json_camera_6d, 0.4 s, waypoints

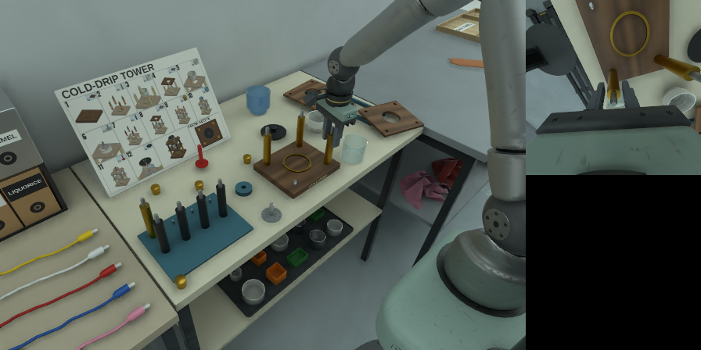R 191 -101 990, -1 74 67, -49 -59 64, 31. Base. Camera 690, 1 -75 -66
{"arm": {"position": [0.191, -0.101, 0.990], "rotation": [-0.869, 0.329, -0.369, -0.494, -0.587, 0.641], "gripper": 0.031}, "base": [0.000, 0.000, 0.000]}

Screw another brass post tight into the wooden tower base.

{"arm": {"position": [0.191, -0.099, 0.990], "rotation": [-0.220, 0.655, -0.723, -0.975, -0.152, 0.159], "gripper": 0.031}, "base": [0.000, 0.000, 0.000]}
